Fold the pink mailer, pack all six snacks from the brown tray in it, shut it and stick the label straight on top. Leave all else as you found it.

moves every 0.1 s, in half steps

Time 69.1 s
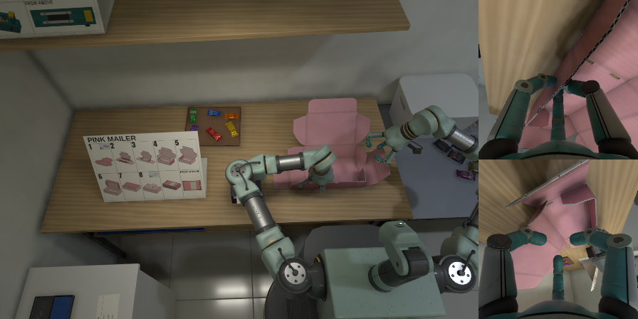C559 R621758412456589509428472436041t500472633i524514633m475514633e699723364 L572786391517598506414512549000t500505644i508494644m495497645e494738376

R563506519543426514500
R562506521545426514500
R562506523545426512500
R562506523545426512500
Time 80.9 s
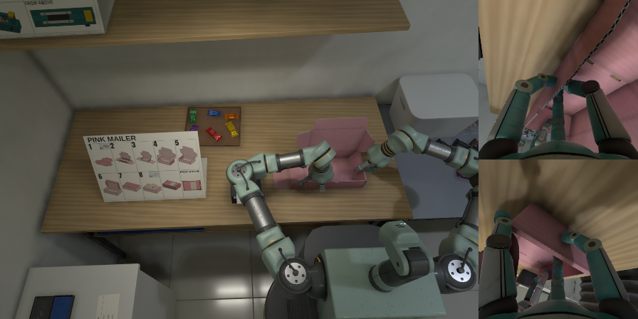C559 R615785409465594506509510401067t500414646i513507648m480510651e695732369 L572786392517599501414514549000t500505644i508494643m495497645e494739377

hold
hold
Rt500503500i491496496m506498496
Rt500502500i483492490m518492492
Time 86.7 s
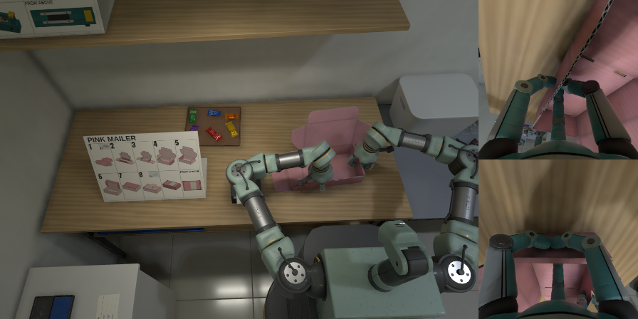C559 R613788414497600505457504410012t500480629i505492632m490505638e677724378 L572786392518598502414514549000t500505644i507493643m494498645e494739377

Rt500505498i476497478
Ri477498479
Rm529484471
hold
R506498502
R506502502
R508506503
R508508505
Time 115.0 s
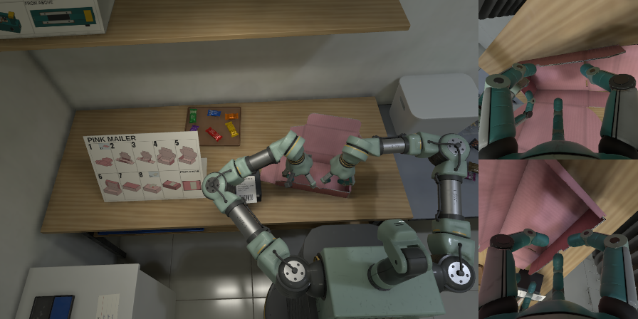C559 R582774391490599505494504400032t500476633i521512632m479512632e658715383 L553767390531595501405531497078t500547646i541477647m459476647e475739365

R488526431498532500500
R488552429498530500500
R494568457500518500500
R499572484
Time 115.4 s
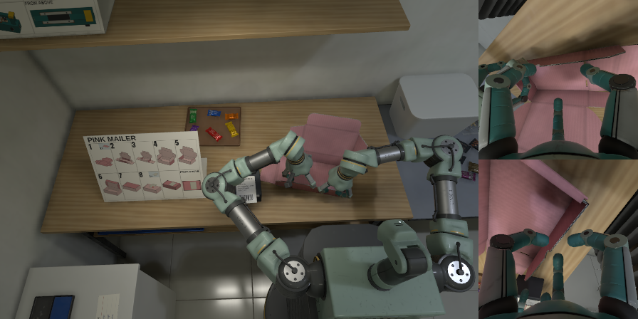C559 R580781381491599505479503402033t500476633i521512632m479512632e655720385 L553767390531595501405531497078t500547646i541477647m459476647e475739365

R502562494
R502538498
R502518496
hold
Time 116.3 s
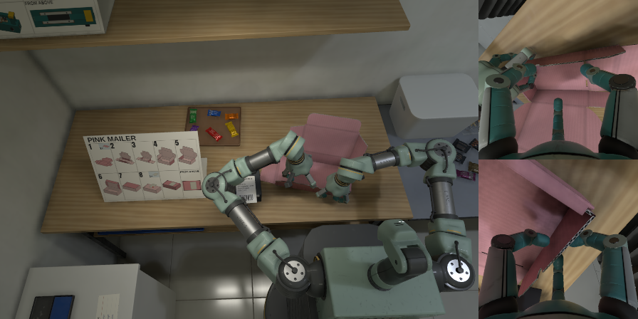C559 R580790381491599505479503402028t500478633i519511632m481511633e655726385 L553767390531595501405531497078t500547646i541477647m459476647e475739365

R498496496502500502500t500505500i496497500m504498500
Rt500503500i496497500m504497500
Rt500503500i496497500m504497500
R502498498t500503500i496498500m504497500
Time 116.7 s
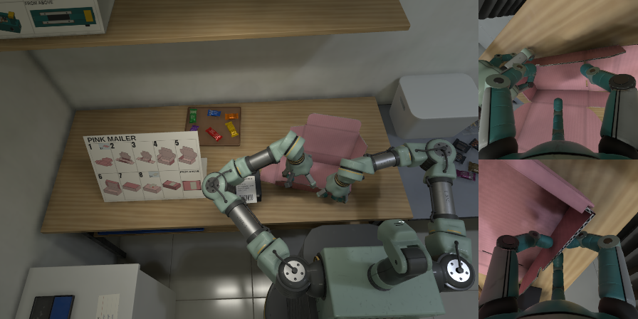C559 R580789381490599506478504402018t500483633i514508632m486508633e655726385 L553767390531595501405531497078t500547646i541477647m459476647e475739365

Rt500504500i496498500m504498500
Rt500504500i496498500m504498500
Rt500505500i496498500m505498500
Rt500499500i496498500m504498500
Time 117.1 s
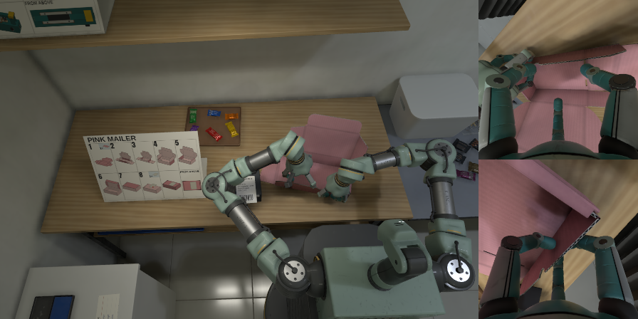C559 R580789381490599506479504402008t500488633i510506633m490506633e655726385 L553767390531595501405531497078t500547646i541477647m459476647e475739365

Ri496497500m504497500
Ri496497500m504497500 L500498498
R500496498i496497500m505497500 L494508503
R502494498t500505498i496498497m504498497 L485518509500500502500
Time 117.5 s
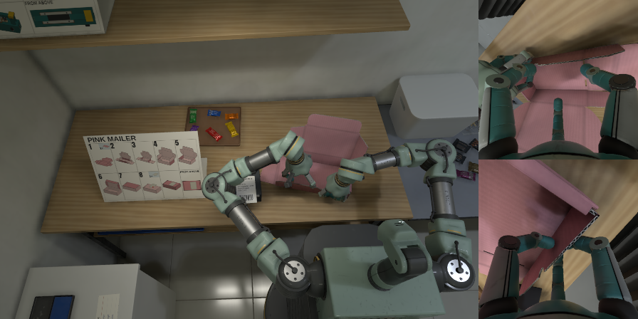C559 R580789381490599506479504402004t500485633i507503634m494503634e655726385 L553768391531595501405531497078t500547646i541477647m459476647e475739365

R512494499498500500500t500513492i486493487m514493487 L485518509
R524494502t500503499i495498497m505498497 L490510505
R540496505500494500500t500508495i487493490m514493490
R553496512500490500500t500514489i479488480m521488479
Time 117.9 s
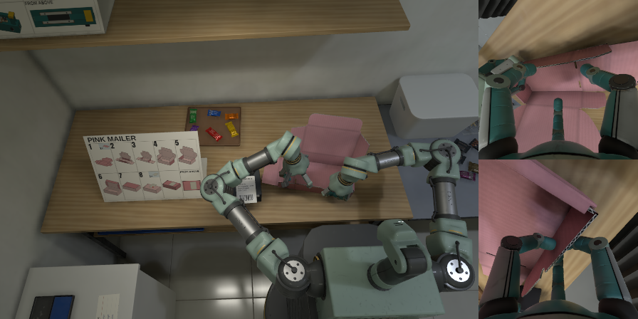C559 R584789382490599505480503402000t500488632i506503632m495503633e658726385 L551770392531595501405531497078t500547646i541477647m459476647e474740364

R563498519500484500500t500517486i476487474m524486473
R568498526500480500500t500518485i476487474m524486473
R570498528500476500500t500518486
R570498530500474500500
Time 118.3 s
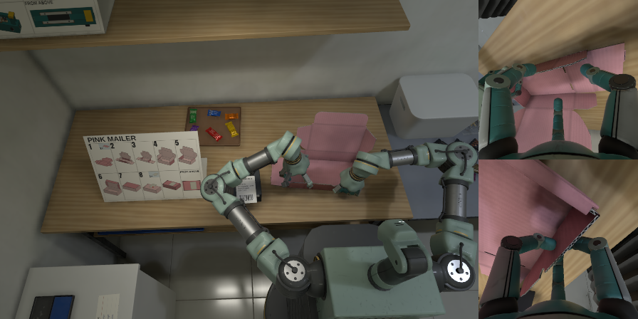C559 R595789386490599504492503400000t500488632i505503632m495503632e669725382 L551770392531595501405531497078t500547646i541477647m459476647e474740364

R564496529502476500500
R556496527502478500500
R539496517
R521498510500492498500
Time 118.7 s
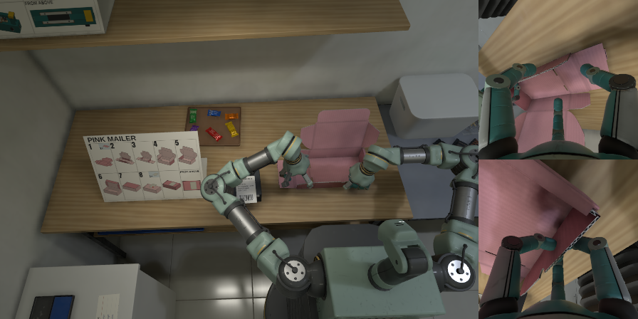C559 R603789390489599503503503400000t500489632i505502632m495502632e678724378 L551770392531595501405531497078t500547646i541477647m459476647e474740364

hold
Rm524487474
hold
hold
hold
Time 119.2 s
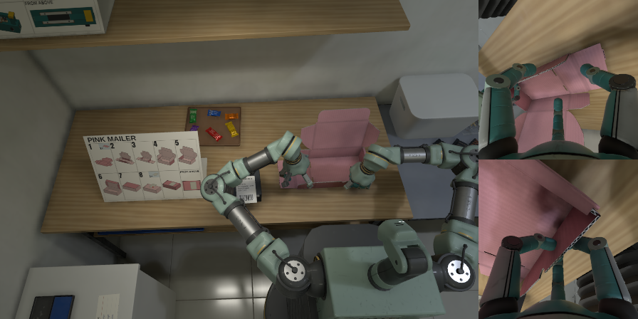C559 R604789391490599503504503400000t500489632i505502632m495502632e679724378 L551770392531595501405531497078t500547646i541477647m459476647e474740364

R500504498 L504528500
R498512498 L506558501
R498520498 L504584500
R498520498 L500584504
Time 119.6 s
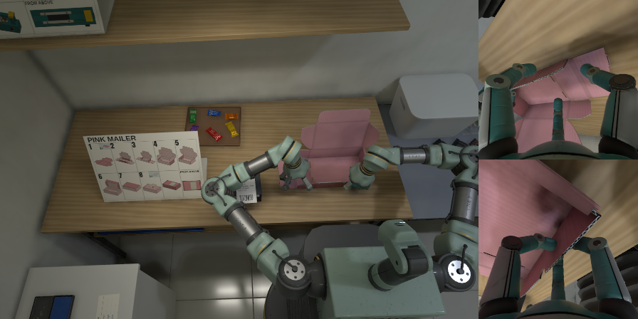C559 R604790391490599503504504400000t500489631i506503632m495503632e679725378 L551779392530595501405530497078t500547646i541477647m459476647e474745364

R500522498 L488562523500498500500
L478534544
R500520498 L483508563500498504500
R500520498498500500500 L496498568500500506500
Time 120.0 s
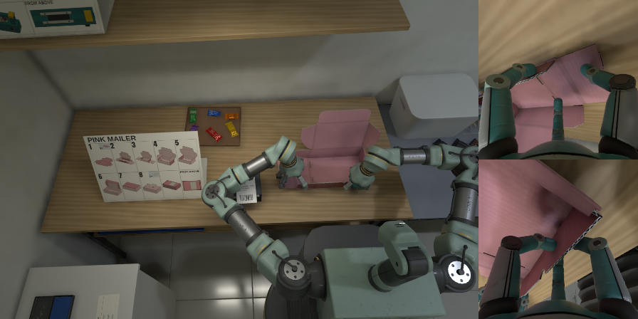C559 R604790391490599504504504400000t500489631i505503632m496503632e679725378 L549785399530595501405530496078t500547646i541476647m459476647e474749363

L518494568501500508500
L535494563501500508500
L550496550
L551498538502504504500i497500500
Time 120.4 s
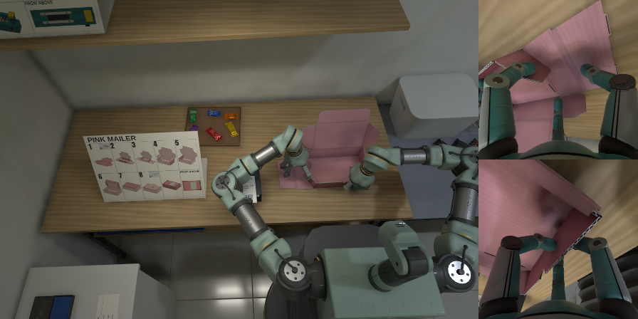C559 R604790391489599504504504400000t500489631i505503632m496503632e679725378 L554785409526597500403526497079t500547646i543477647m459476647e482745369

L510504527510522497500
L456508520519544488500i497499499
L412514515524560478500i497499499
L397514513526566474500
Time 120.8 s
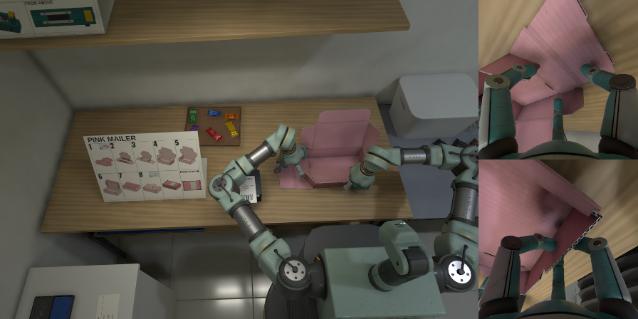C559 R604790391489599504504504400000t500489631i506503632m496503632e679725378 L548787413533594502408532523077t500547646i539476646m459476647e479746367

L396514523526564474500i501500500
L404510542524558478500
L429506576515540485500
L467502606509522493500
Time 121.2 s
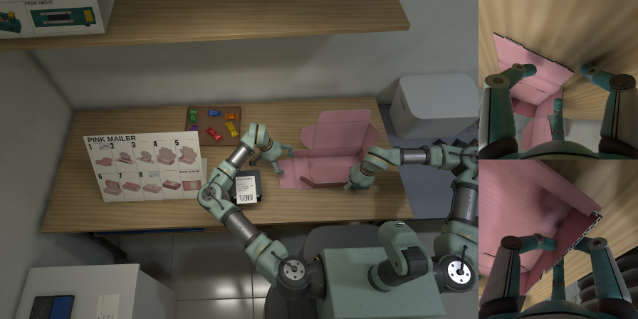C559 R604790391489599504504504400000t500489631i506503632m496503632e679725378 L533788421545589501424538553078t500547646i540477646m459476647e470748360

Rt500517488 L530498597
L577496561
L576498500504506502500
L546498454506510502500
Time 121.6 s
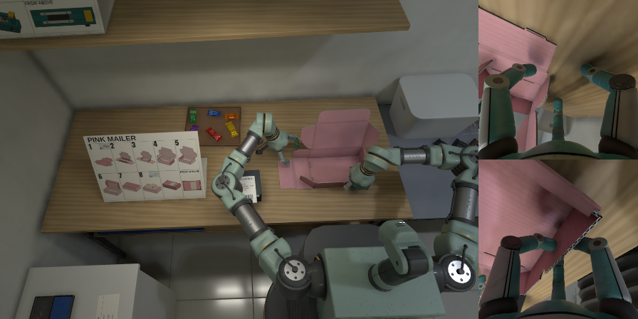C559 R604790391489599504504504400000t500489631i505504632m496503632e679725378 L543788430545589501426537556078t500547646i540477646m459476647e482746369

L516496427507512507500
L507494422505510512500
L516492429502504518500
L527490438496494520500
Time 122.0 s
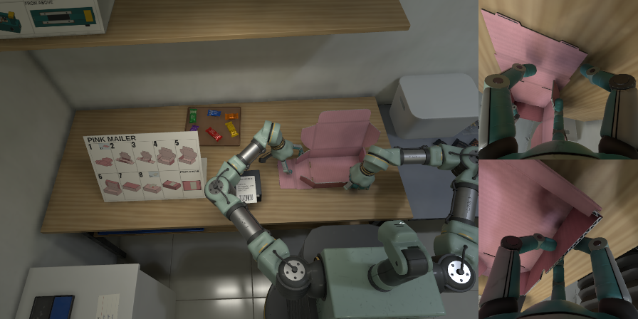C559 R604790391489599504504504400000t500489631i506504632m496503632e679725378 L545788418539592502426530560078t500547646i540477646m458477647e476746365

L540490449488470521500
L546488460480448520500
L553490466476432520500
L558490473478426520500m501498499
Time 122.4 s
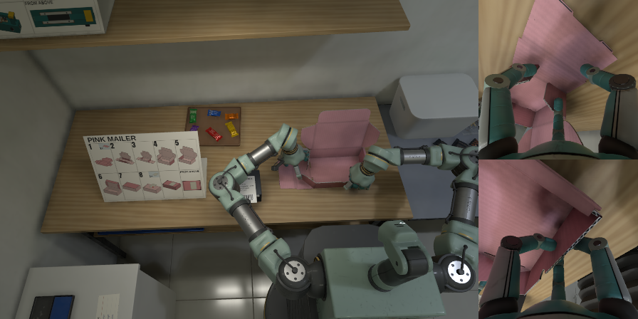C559 R604790391489599504504504400000t500489631i506504632m496503632e679725378 L552786411527596501409525533077t500547646i541477646m460477647e480744368

L572494478480428520500
L583496487484434519500
L591498494489454517500
L589498497495476514500i500497501m499498501
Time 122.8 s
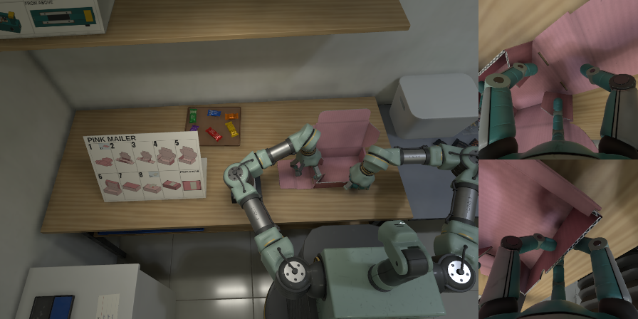C559 R604790391489599504504504400000t500489631i506504632m496503632e679725378 L564786409517599501401517498076t500547646i540478646m461477646e492742375

L564498499m498498501
L534496501500498504500i501497501
L510498501
hold
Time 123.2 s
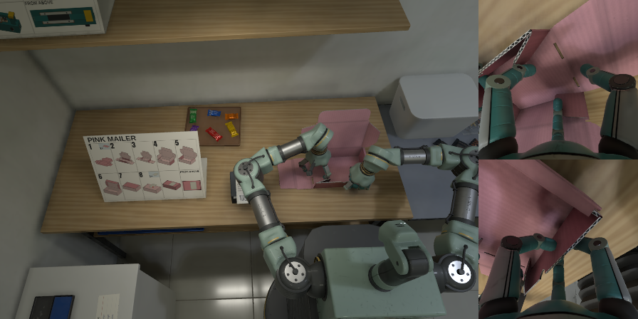C559 R604790391489599504504504400000t500489631i506504632m496503632e679725378 L571786409514599500401514496078t500547646i540475647m460475647e500741379

Li501500500
Lm499500500
Li501500499
Lm498501500
L500500502i502500499
Li502501500
hold
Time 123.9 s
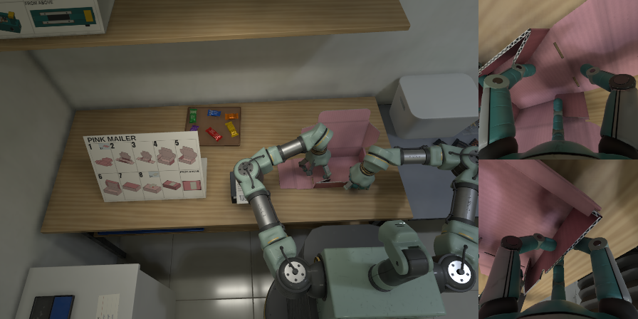C559 R604790391489599504504504400000t500489631i505504632m496503632e679725378 L571786409514599501401514496079t500547646i541476646m459476647e501741379

L498500500
hold
hold
L452494498500500496500t500492495i493504495m507504494
R500522496 L404488496501500494500t500488491i490506491m510506490
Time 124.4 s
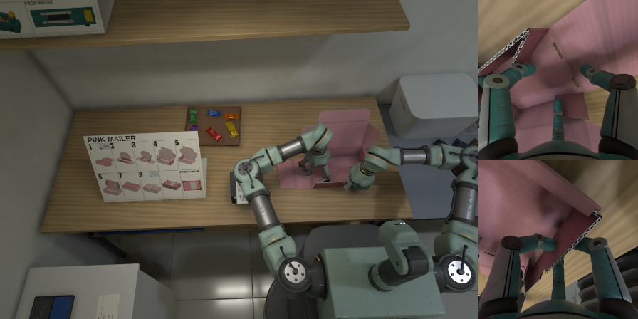C559 R604790391489599504504504400000t500489631i505504632m496504632e679725378 L570786409514599500401514497075t500545645i540477646m461477646e499741378

R500524496 L362482494501500492500t500488489i489506488m511506488
R500526498 L352484492t500489491i490506491m510506491
R500528498 L356498490498500496500t500492498i493504500m506504500
L370518491498500496500t500504504i499501498m501501498
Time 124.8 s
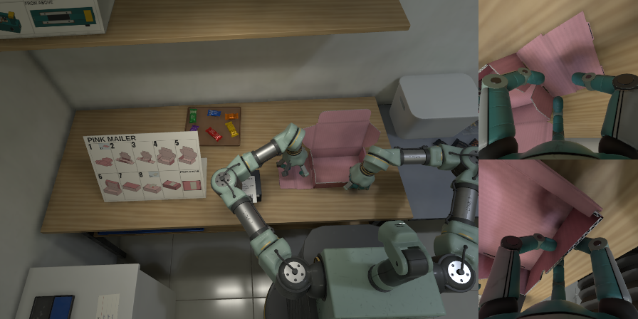C559 R603790391489599504504505400000t500489630i506504632m496504632e679725378 L546784408518598501402518497044t500530634i526485635m474485634e480740368

L410544492t500501500i499501498m501501498
L450556496t500502496i500500497m500500497
R500524498 L482546499t500496495i499501499m501500499
L496526500t500498498i495503498m505502498
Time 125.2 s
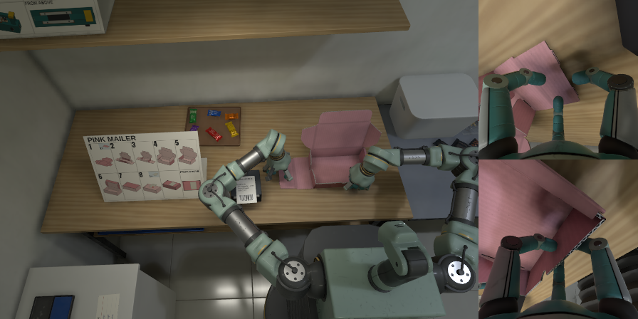C559 R603790391489599504504505400000t500489629i506504632m496504633e679726378 L535791407520598500402520497044t500531633i525486633m475486633e471745361

Lt500492497i486508493m513508493
Lt500501500i498501499m501501499
Lt500500501i504497502m496498502
Lt500502501
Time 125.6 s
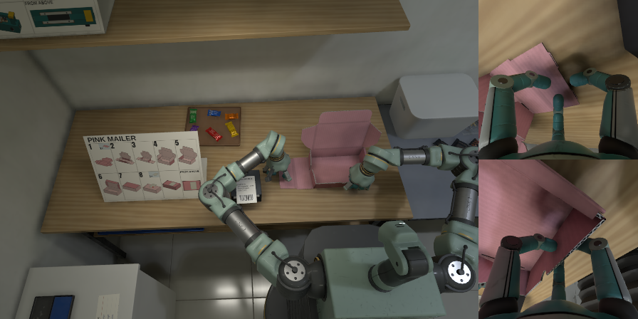C559 R603790391489599504504504400000t500489629i506504632m496504633e679725378 L534792407519598500402519496034t500529632i520489631m479488630e471745361

L504500500
L508504501
L510510501502498502500
L508516501
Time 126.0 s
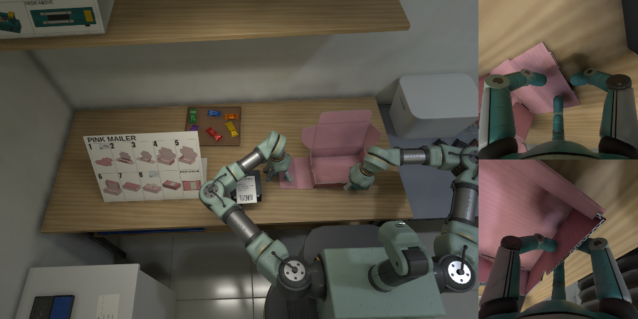C559 R603790391489599504504504400000t500489629i506504632m496504633e679725378 L535793407519598501402519496040t500529632i524486633m476486632e472746362

L506516501
L506510501500500500500
L512504501
L520500500
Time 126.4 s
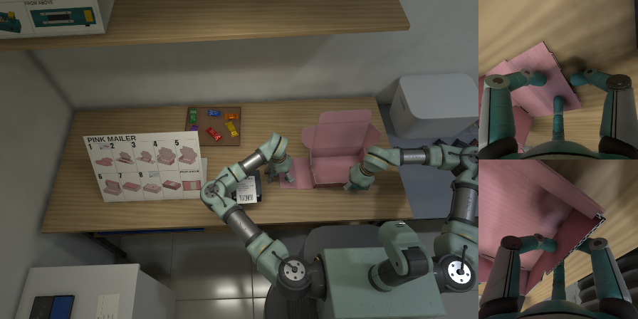C559 R603790391489599504504504400000t500489629i506504632m496504633e679725378 L536795407519598501402519496040t500529632i524486633m476486632e472747362

L522500500
L518500500
L516486499t500499500
L520462498t500497500
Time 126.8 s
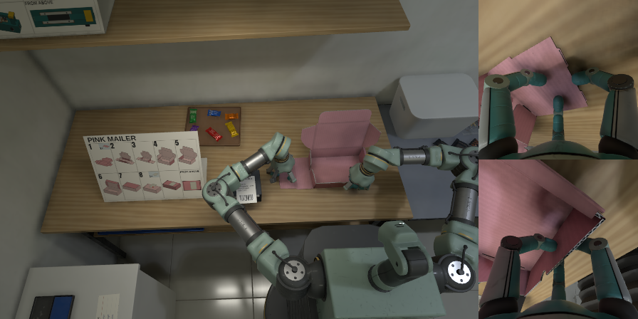C559 R603790391489599504504504400000t500489629i506504632m496504633e679725378 L539795407518598501402518495042t500532633i524486633m476486632e474747363

L528440496
L540430497t500493498
L554436499t500490497
Rt500516490 L566446502t500489496
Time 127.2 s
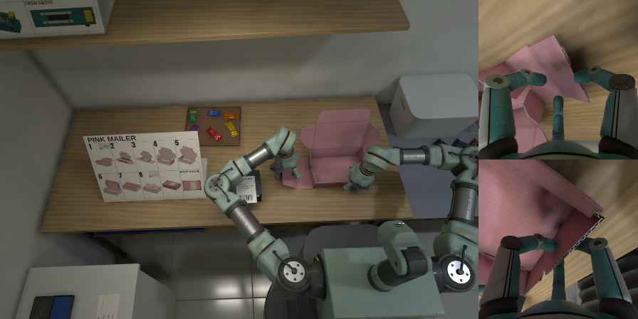C559 R603790391489599504504504400000t500489629i506504632m496504633e679725378 L543785407518598502402518495044t500534634i524486633m476486632e477741366

L536474499498502496500t500488496
L474516498499502494500t500490498
L424550496499500490500
L418570495501500488500t500498501
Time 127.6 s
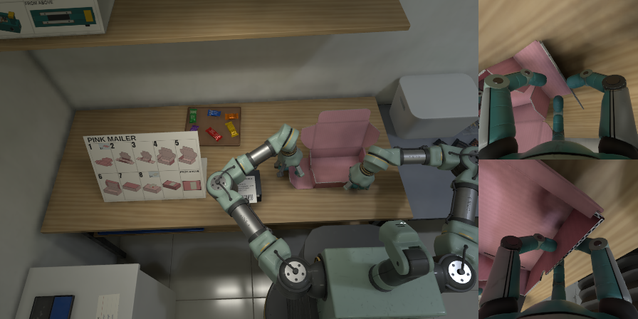C559 R603790391489599504504504400000t500489629i506504632m496504633e679725378 L543785407520598501402520496036t500523630i524486633m476486632e476742366

L446564495501500488500t500501501
L480544498501500490500t500502501
L512522501t500504501
L538510503t500505501
